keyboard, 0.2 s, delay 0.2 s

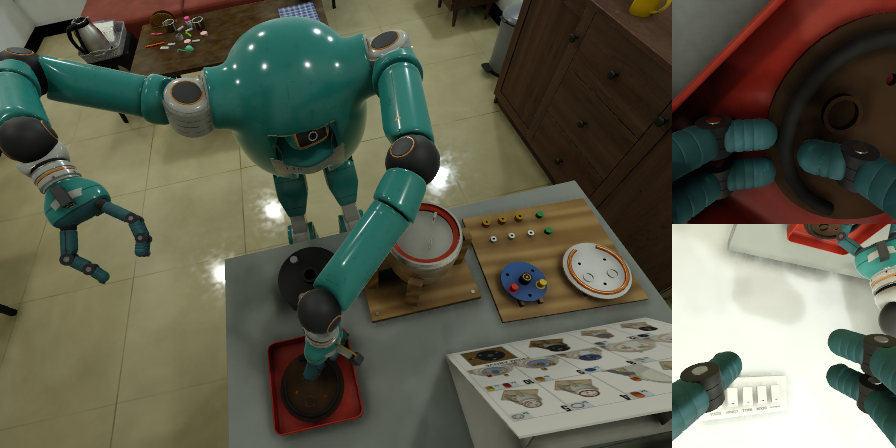R -398 462 247, 53 54 -66, 78 0 62, 50, tips 0 -34 146, 12 33 147, -12 33 147. L -108 776 149, -9 99 -13, -55 -16 -82, 10, tips 0 16 130, 12 -12 130, -12 -12 130. Base. Camera 784, -9 84 53, 99 11 0

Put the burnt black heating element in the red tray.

R> x1 L> r4 z4
